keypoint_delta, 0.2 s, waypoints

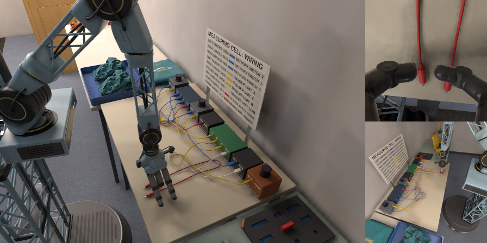R -114 879 708, 0 100 0, 50 0 -86, 22, tips 0 -24 158, 30 122 160, 0 21 160, -30 125 157. Base. Camera 909, 1 62 79, 100 -1 0

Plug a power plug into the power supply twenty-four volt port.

R494513504499500493499500508t500503500i500503498m500496500 B500500500
